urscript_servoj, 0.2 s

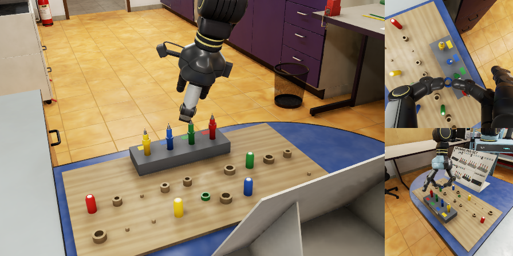R joints 36 37 6 112 24 18 14, 673 -309 159, 32 3 -95, 37 -92 10, 13, tips 0 -21 158, 30 103 173, 0 15 160, -30 102 173. Torso joints 530. Camera 254 378 566, 44 -75 -49, -87 -49 -3
servoj([0.6290, 0.6440, 0.1100, 1.9472, 0.4163, 0.3112, 0.2411])
rq_move(233)
set_thumb([0.000, -0.021, 0.158])
set_index([0.030, 0.103, 0.173])
set_middle([0.000, 0.015, 0.160])
set_ring([-0.030, 0.102, 0.173])
set_torso([0.530])

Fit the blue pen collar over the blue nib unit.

servoj([0.6583, 0.6767, 0.1588, 1.8822, 0.3548, 0.3762, 0.1299])
rq_move(255)
set_thumb([0.000, -0.018, 0.157])
set_index([0.030, 0.101, 0.173])
set_middle([0.000, 0.011, 0.158])
set_ring([-0.030, 0.101, 0.173])
